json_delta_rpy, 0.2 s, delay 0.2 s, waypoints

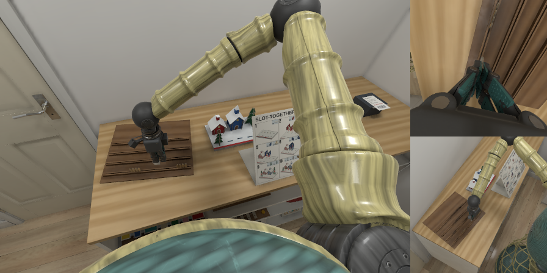R 607 -40 103, 0 0 -100, 95 -30 0, 2. Base. Head -24 49. Camera 122 -32 741, 61 -26 -75, -40 -92 0

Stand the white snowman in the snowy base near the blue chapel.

{"arm": {"position": {"x": 0.3, "y": -17.5, "z": 11.6}, "rotation": {"roll": 0.4, "pitch": -0.2, "yaw": 0.5}, "grip": 0.00}, "base": {"forward": 0.1, "left": 0.0, "turn_left": 0.0}, "head": {"pan": 0.7, "tilt": -0.1}}
